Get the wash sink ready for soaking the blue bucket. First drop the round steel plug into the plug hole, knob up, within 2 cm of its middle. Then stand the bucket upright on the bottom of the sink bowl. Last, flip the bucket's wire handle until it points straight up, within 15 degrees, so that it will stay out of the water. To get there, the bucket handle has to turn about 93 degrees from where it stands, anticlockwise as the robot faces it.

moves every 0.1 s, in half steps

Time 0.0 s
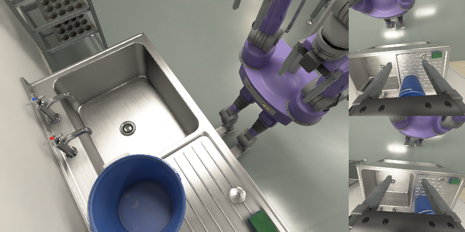C566 R548634385500600500553500415080e596631442 L572634328500600500553500415080e636632363

R500500500500500500496
R498508495
R496522486500498500492
R493544475500494500500
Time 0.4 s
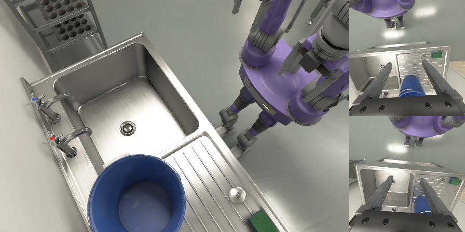C566 R548637383500600500554500416072e596631443 L572634328500600500553500415080e637632363

R488566459500492500496
R484582450498490501500
R483588446498488501496
R483590446498488501500
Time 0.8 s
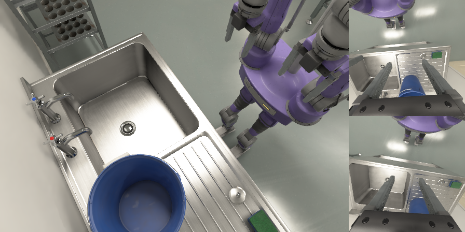C566 R544656372500600500561500421064e599631448 L572634328500600500553500415080e636632363

R484590444500490500495
R486590443500490500500
R486590443498488501496
R486590443498488501500
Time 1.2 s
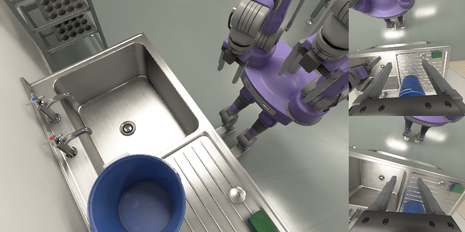C566 R541676360499600499567500426055e598631446 L572634328500600500553500415080e637632363

R487590440498488501496
R490588439498488501500
R491586436498488501496
R495584434498488501500
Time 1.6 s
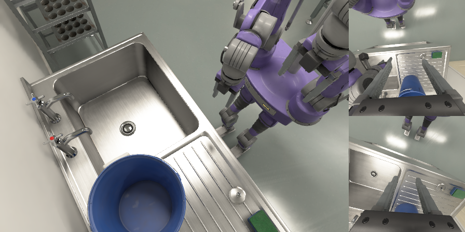C566 R539695346499600498574500433047e593632438 L572634328500600500553500415080e637632363

R499584433498488501500
R501580429498488501500
R506574425500488500500
R512568418500488500500
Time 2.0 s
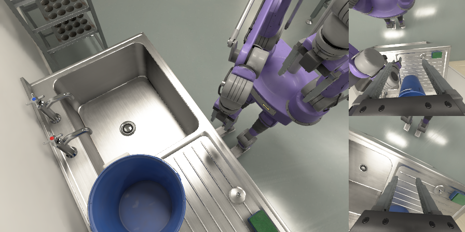C566 R540712330499600498580500440047e587634426 L572634328500600500553500415080e637632363

R518562413498488501503
R526552410498488501500
R531542407498488501500
R534534404498488501495
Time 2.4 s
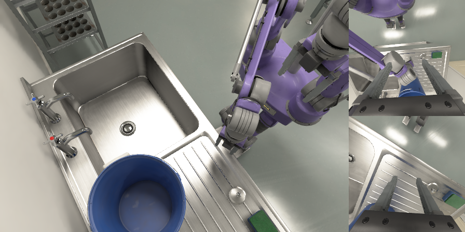C566 R546723310498600497585500447050e582640410 L572634328500600500553500415080e637632363

R535528401498488501500
R539524400498488501500
R541520401498488501500
R541516405498488501500
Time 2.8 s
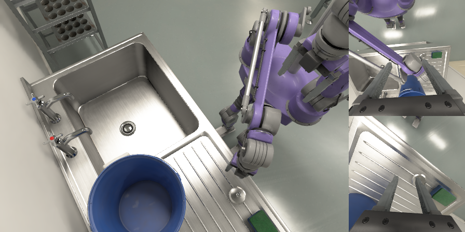C566 R555728288498600497589500455045e582651393 L572634328500600500553500415080e637632363

R538514409498488501500
R530512425497492499500
R521508449497494499500
R512504473
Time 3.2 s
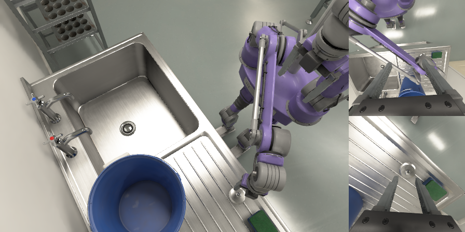C566 R561730274498600496592500461045e583663380 L572634328500600500553500415080e636632363

R504500489
hold
R500500500
R500500500500500500496
R500504500
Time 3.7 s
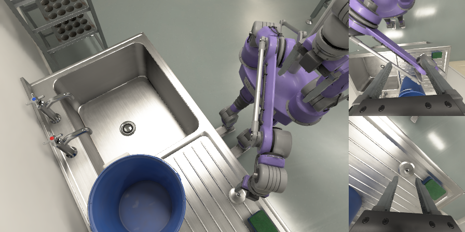C566 R561730274498600495592500461045e583664378 L572634328500600500553500415080e637632363

R500514500500500500491
R498526501
R497538499
R497548499
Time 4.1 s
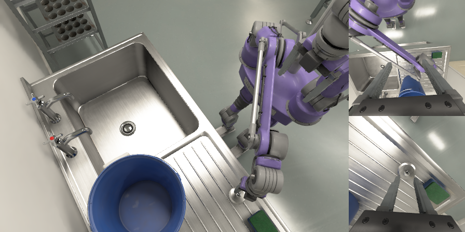C566 R561737273498600495592500461036e583665378 L572634328500600500553500415080e637632363

R500552500
R500546500
R500538500
R498528501
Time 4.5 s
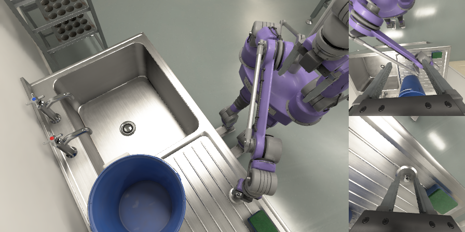C566 R561747274498600495592500461036e583667377 L572634328500600500553500415080e637632363

R498516501
R500508500
hold
hold
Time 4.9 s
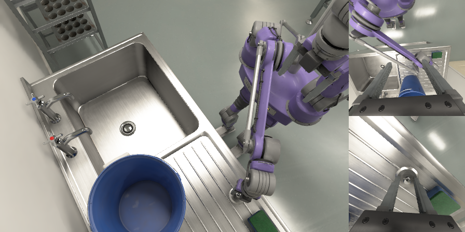C566 R561748274498600495592500461036e582667377 L572634328500600500553500415080e636632363

R500500500500500500464
hold
hold
hold
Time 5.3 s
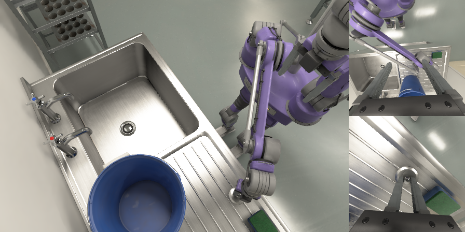C566 R561748274498600495592500461019e582667377 L572634328500600500553500415080e637632363

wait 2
R500490500
R500478500
R500466500
R500460500
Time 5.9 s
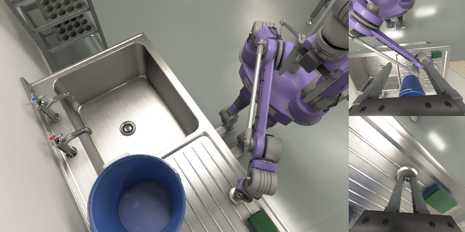C566 R561744274498600495592500461019e583666377 L572634328500600500553500415080e636632363

R500464500
R500474500
R500486500
hold
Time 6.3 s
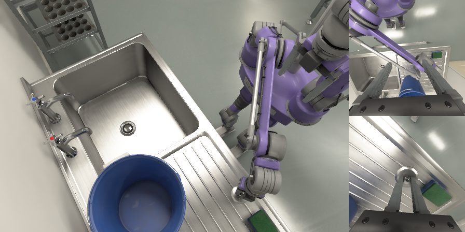C566 R561738274498600495592500461019e583665378 L572634328500600500553500415080e637632363

hold
hold
R489498509
R473496523
R452492543
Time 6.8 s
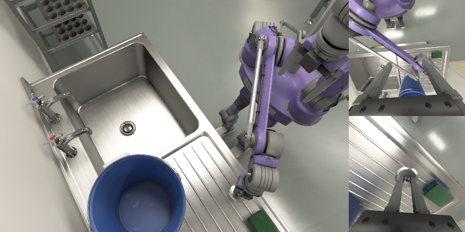C566 R558738276498600495592500461019e582663380 L572634328500600500553500415080e636632363

R436490559
R428488569
R423488574
R421490574
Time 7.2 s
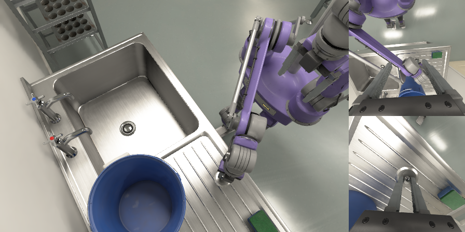C566 R543735290498600495592500461019e577655390 L572634328500600500553500415080e637632363

R421492573502502499500
R421492573
R419492573
R419496573
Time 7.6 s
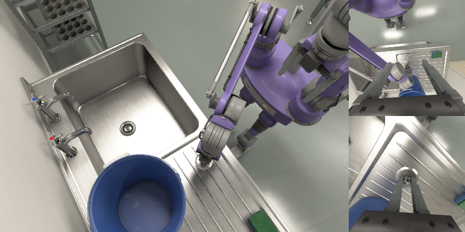C566 R525734306499600495592499460019e573649399 L572634328500600500553500415080e637632363

R421498573
R421502573
R420506571
R419514569503502501500
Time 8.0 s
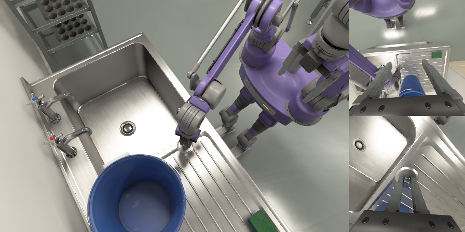C566 R507734322499600495592499460019e568647405 L572634328500600500553500415080e637632363

R419520569
R420528566
R423538563500500500500
R428550559
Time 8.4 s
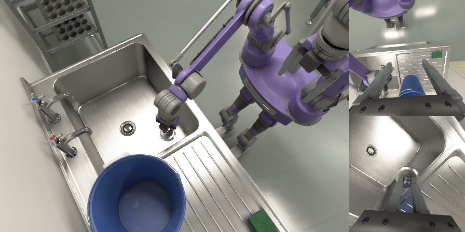C566 R490740336499600496591499459019e561649408 L572634328500600500553500415080e637632363

R430558553
R432566548500502500500
R434572545
R436576544
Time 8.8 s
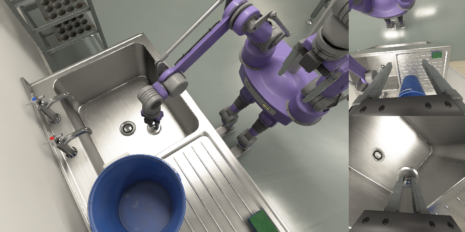C566 R475755347499600496591499459019e552656408 L572634328500600500553500415080e637632363

R439580540
R440582538
R442582537
R444584536499502503500
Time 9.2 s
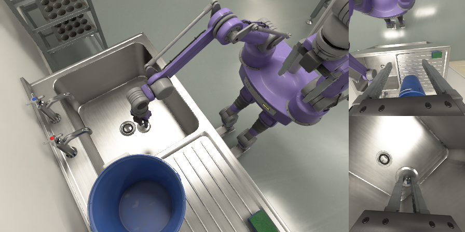C566 R461773355499600496591499459019e541668407 L572634328500600500553500415080e637632363

R445586533
R445586533
R447586533
R445586533
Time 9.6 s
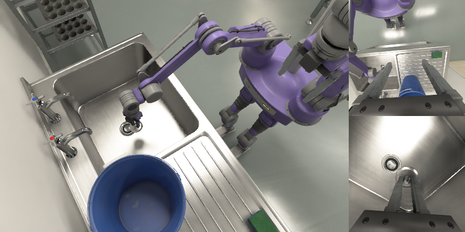C566 R449792363498600496591500458019e531683407 L572634328500600500553500415080e637632363

R447586533
R453582527
R462574523
R476560515499502503500
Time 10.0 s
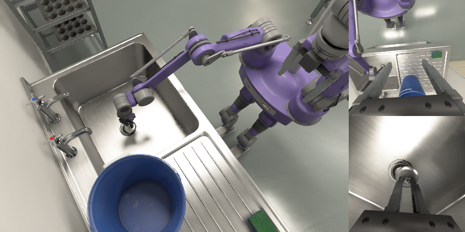C566 R439810369499600496591499458019e524702409 L572634328500600500553500415080e637632363

R488546508
R495530502
R498518501
hold
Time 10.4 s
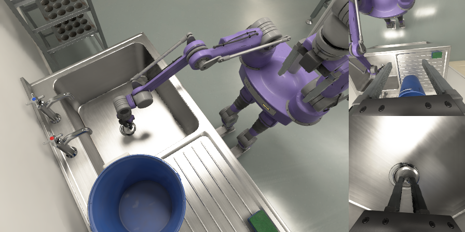C566 R437817370497600495590500457019e522709409 L572634328500600500553500415080e636632363

hold
hold
R500500500500500500519
hold
hold
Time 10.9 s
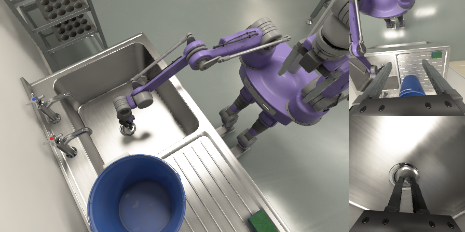C566 R437817370497600495590500457025e522709409 L572634328500600500553500415080e637632363

hold
hold
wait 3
R502484499
R505466496500498500504
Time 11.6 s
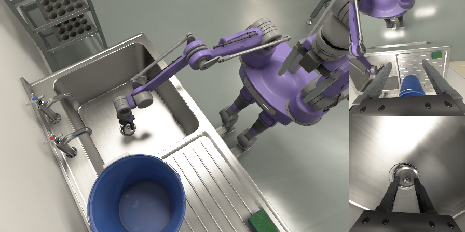C566 R437816370497600495590500457038e523708409 L572634328500600500553500415080e636632363

R510442489498496501500
R518424481496494502500
R529412472495492502500
R537410464493490503500
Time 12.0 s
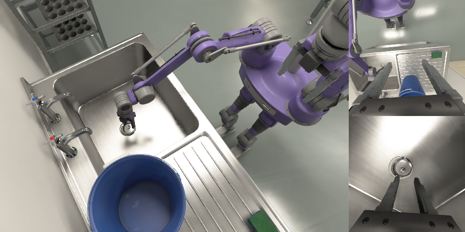C566 R441801366496600493592500461038e526693409 L572634328500600500553500415080e636632363

R539408461491490504500
R538408463491488504505
R538408461490488502500
R539410461490488502500
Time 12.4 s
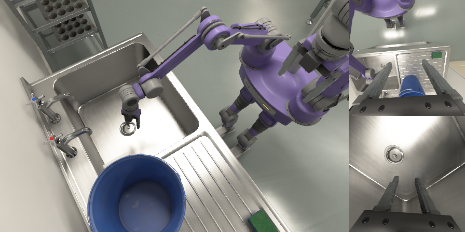C566 R450780357495599485595500469043e535674409 L572634328500600500553500415080e636632363

R539410461491490504500
R539408461491490504500
R539408461491488504500
R539410461490488502503
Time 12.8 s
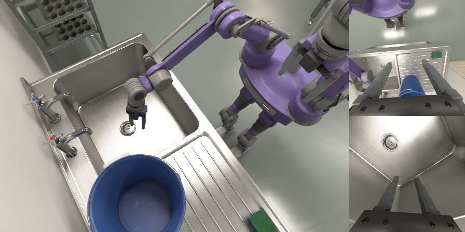C566 R459760349493597478597502477043e545661411 L572634328500600500553500415080e636632363

R541410460490490502500
R539410461491490504504
R540408458491490504500
R539408459490490502500
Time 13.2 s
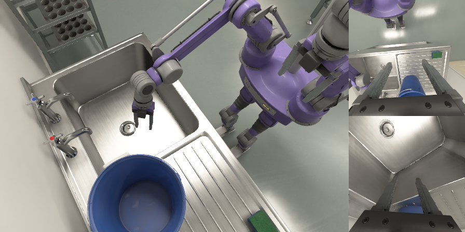C566 R468740340493596471599503485047e554651413 L572634328500600500553500415080e636632363

R540410458490488502500
R540412458491488504503
R540412458491490504500
R540410456490490502500
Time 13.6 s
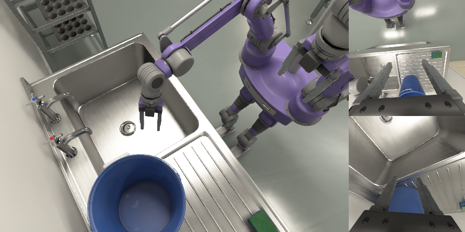C566 R476721331493593464600505493050e562645416 L572634328500600500553500415080e636632363

R541412453488490503500
R541414453488490503500
R542414451488490503500
R542416446488490503500
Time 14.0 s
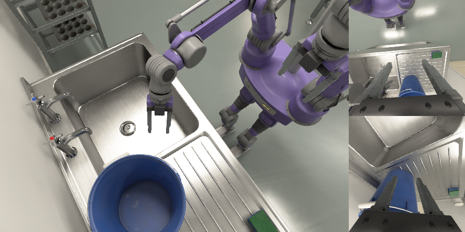C566 R485701321494590457600506500050e567643416 L572634328500600500553500415080e636632363

R542418442488488503500
R540422436488488503500
R540432427488488503500
R539442421486488504500
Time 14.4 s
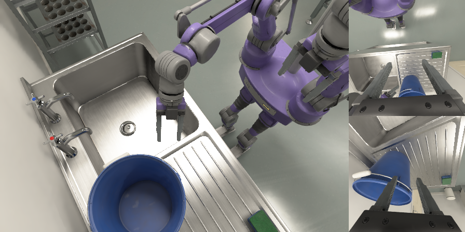C566 R495684307496586449599509508050e568644413 L572634328500600500553500415080e636632363

R535460412486488504500
R533478407486488504500
R528498405487490501500
R520512412487492501500
